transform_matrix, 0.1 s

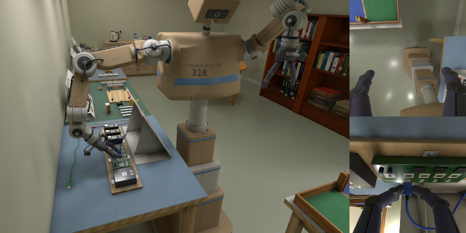R 116 -471 66, -3 69 -73, -100 0 4, 10, tips 0 -13 146, 0 14 146. L 380 152 450, 0 0 -100, 0 -100 0, 126, tips 0 75 146, 0 -74 147. Base. Camera 1049 -574 705, -84 34 -43, 36 93 4
right matrix: -0.031 -0.999 -0.030 0.116 -0.727 0.002 0.687 -0.471 -0.686 0.043 -0.726 0.066; gripper: 0.010; thumb: 0.000 -0.013 0.146; index: 0.000 0.014 0.146
left matrix: 1.000 0.000 -0.002 0.380 0.000 -1.000 0.001 0.152 -0.002 -0.001 -1.000 0.450; gripper: 0.126; thumb: 0.000 0.075 0.146; index: 0.000 -0.074 0.147
base: 0.000 0.000 0.000

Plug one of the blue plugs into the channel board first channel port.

right gripper: 0.000; thumb: 0.000 -0.006 0.144; index: 0.000 0.004 0.142
left matrix: 1.000 0.000 -0.001 0.380 0.000 -1.000 0.000 0.152 -0.001 0.000 -1.000 0.450
